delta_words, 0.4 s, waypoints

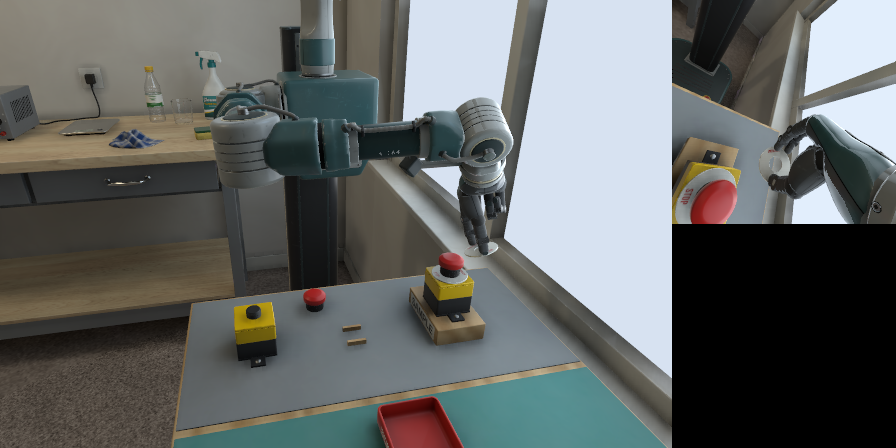R 244 352 662, 25 96 -16, 14 13 98, 36, tips 14 15 124, 26 63 127, 6 68 123, -10 41 58, -21 40 53. Base. Camera 465, 0 44 90, 100 0 0

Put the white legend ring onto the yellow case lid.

R left 79 up 34 near 28 cw 21 tipright 7 close 15t502511498i497488496m500500500r500500499l500500500 B500500500
